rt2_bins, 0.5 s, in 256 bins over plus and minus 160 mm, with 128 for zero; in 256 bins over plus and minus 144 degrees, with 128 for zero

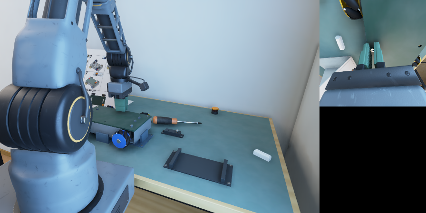R 460 59 87, 0 -1 -100, -100 -1 0, 10. Base. Camera -190 -256 362, 91 23 -35, 26 -97 3

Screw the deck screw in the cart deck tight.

0 128 128 128 128 128 91 236 128 128 128
